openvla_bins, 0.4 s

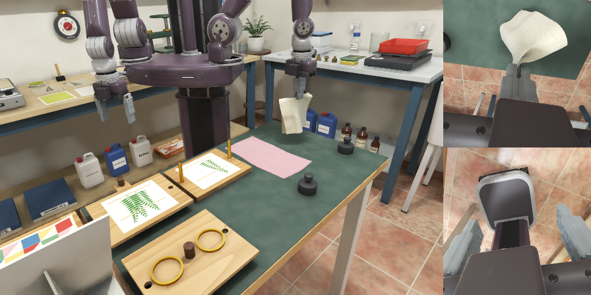R -349 -100 915, 5 88 48, -96 -9 28, 94. L 274 -186 969, 5 88 47, -63 -33 70, 3. Base. Camera 490, -5 -88 -48

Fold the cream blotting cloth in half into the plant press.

128 128 128 128 128 128 255 114 130 98 128 127 126 11 128 128 128
